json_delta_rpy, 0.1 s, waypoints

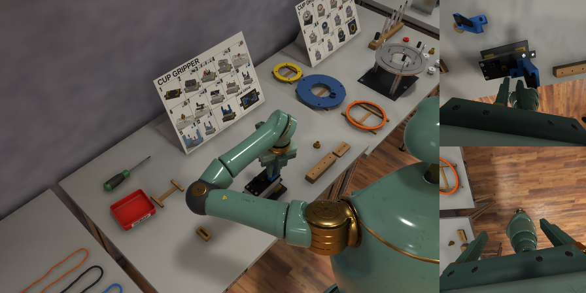R 330 -360 233, -1 0 -100, -77 -64 0, 110. L 385 237 143, 0 0 -100, 8 -100 0, 15. Base. Camera -324 598 1184, 62 -17 -76, -26 -97 0

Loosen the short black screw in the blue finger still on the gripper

{"right": {"position": {"x": -0.1, "y": -0.1, "z": 0.0}}, "left": {"position": {"x": 0.4, "y": -0.3, "z": -8.1}, "rotation": {"roll": 0.0, "pitch": -0.1, "yaw": -0.2}}, "base": {"forward": -0.1, "left": -0.2, "turn_left": 0.0}}
